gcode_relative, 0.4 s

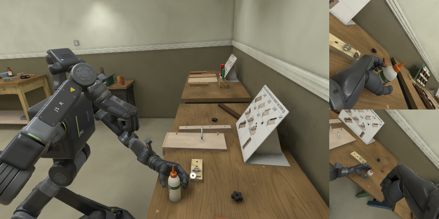R 389 -311 1161, 0 0 -100, 100 -1 0, 0, tips 21 44 80, 17 48 124, 6 44 75, -10 40 66, -22 39 60. L 524 -279 926, 11 -99 -9, -99 -12 0, 62, tips 15 -9 124, 21 -87 126, 4 -85 125, -12 -86 122, -28 -91 109. Base. Camera 551 -886 1466, -6 93 -37, 100 4 -7

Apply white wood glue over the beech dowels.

T2 G91 G1 X0.0 Y0.0 Z0.0 A0.0 B0.0 C0.0 S48.9
T2 M100 (thumb) 0.0 -4.6 0.0
T2 M100 (index) 0.0 5.8 0.0
T2 M100 (middle) 0.1 6.0 0.0
T2 M100 (ring) 0.0 6.1 0.0
T2 M100 (little) -0.2 7.8 0.3
